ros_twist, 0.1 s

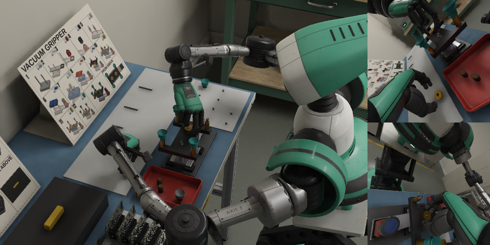R 439 -18 107, 10 14 -98, -77 64 1, 25, tips 15 29 125, 24 71 126, 7 67 126, -10 40 65, -21 39 59. L 572 147 54, 16 -1 -99, 0 100 -1, 40, tips 15 -20 125, 24 -74 126, 6 -74 125, -10 -40 66, -21 -39 60. Base. Camera 28 1088 1169, 27 -70 -66, -93 -37 0

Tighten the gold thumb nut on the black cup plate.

right_twist: {linear: {x: 0.000, y: 0.000, z: 0.000}, angular: {x: -0.05, y: 0.04, z: -0.14}}
right_gripper: {position: 0.019}
right_thumb: {thumb_x: -0.004, thumb_y: 0.022, thumb_z: -0.009}
right_index: {index_x: -0.009, index_y: -0.039, index_z: 0.000}
right_middle: {middle_x: -0.009, middle_y: 0.024, middle_z: -0.007}
right_ring: {ring_x: 0.000, ring_y: 0.000, ring_z: 0.000}
right_little: {little_x: 0.000, little_y: 0.000, little_z: 0.000}
left_twist: {linear: {x: 0.000, y: 0.000, z: 0.000}, angular: {x: 0.00, y: 0.00, z: 0.00}}
left_gripper: {position: 0.040}
left_thumb: {thumb_x: 0.000, thumb_y: 0.000, thumb_z: 0.000}
left_index: {index_x: 0.000, index_y: 0.000, index_z: 0.000}
left_middle: {middle_x: 0.000, middle_y: 0.000, middle_z: 0.000}
left_ring: {ring_x: 0.000, ring_y: 0.000, ring_z: 0.000}
left_little: {little_x: 0.000, little_y: 0.000, little_z: 0.000}
cmd_vel: {linear: {x: 0.000, y: 0.000}, angular: {z: 0.00}}
